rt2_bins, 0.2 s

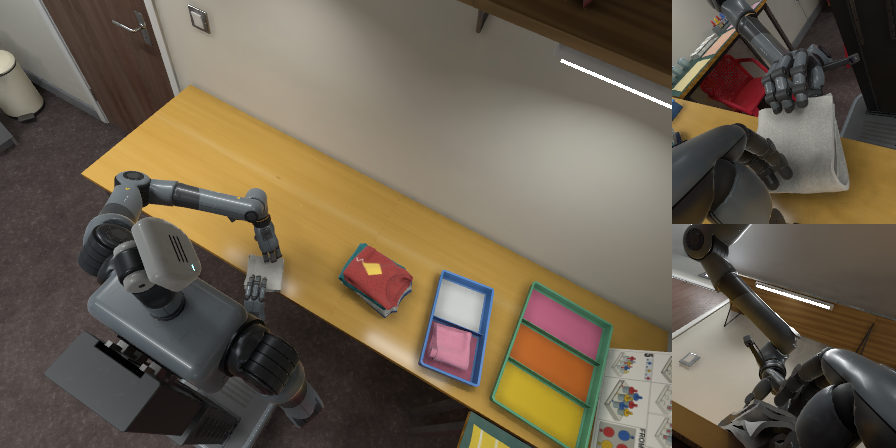R 318 26 843, 89 42 -17, 15 7 99, 35, tips 17 22 123, 26 73 125, 6 73 125, -15 71 121. L 432 67 853, 7 8 -99, 52 85 10, 44, tips 17 -17 123, 26 -77 125, 6 -77 124, -15 -77 121. Base. Camera -33 -331 2115, 48 16 -86, 49 -86 11

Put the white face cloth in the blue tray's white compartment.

0 130 127 128 128 128 128 163 128 129 129 128 128 128 128 128 128 128 128 128 128 128 128 128 128 128 137 128 128 128 128 128 128 128 128 128 128 128 128 128 128 128
